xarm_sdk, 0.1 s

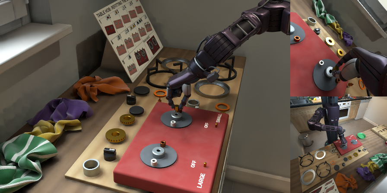R 525 10 104, 0 0 -100, 95 31 0, 2, tips 12 29 104, 13 51 105, 5 38 52, -8 35 47, -18 35 43. Base. Camera 201 756 586, 44 -76 -49, -87 -50 0
arm.set_servo_cartesian([524.6, 10.2, 104.4, 179.8, -0.1, 108.1])
arm.set_gripper_position(26)
arm.move_thumb(12.5, 29.4, 104.2)
arm.move_index(13.0, 50.8, 104.9)
arm.move_middle(5.5, 38.1, 52.2)
arm.move_ring(-8.1, 35.3, 47.2)
arm.move_little(-18.3, 34.8, 43.2)
base.move(0.0, 0.0, 0.0)

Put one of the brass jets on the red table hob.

arm.set_servo_cartesian([523.3, 11.2, 102.8, 179.8, -0.2, 108.1])
arm.set_gripper_position(0)
arm.move_thumb(13.5, 41.1, 99.8)
arm.move_index(14.9, 40.5, 101.3)
arm.move_middle(5.5, 38.1, 52.1)
arm.move_ring(-8.2, 34.5, 47.8)
arm.move_little(-18.1, 34.9, 43.3)
base.move(0.0, -0.1, 0.0)
